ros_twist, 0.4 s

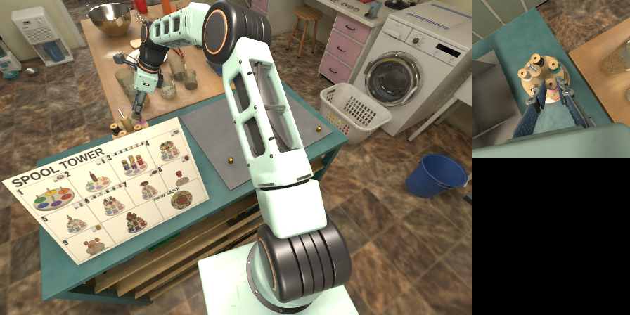R 663 277 160, 4 50 -86, 100 -6 1, 25. Base. Head -18 54. Camera -11 113 696, 56 -18 -81, -30 -95 0

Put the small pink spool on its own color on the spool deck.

twist: {linear: {x: -0.002, y: 0.001, z: -0.014}, angular: {x: 0.00, y: 0.00, z: 0.00}}
gripper: {position: 0.017}
cmd_vel: {linear: {x: 0.000, y: 0.000}, angular: {z: 0.000}}
head: {pan: 0.00, tilt: 0.00}
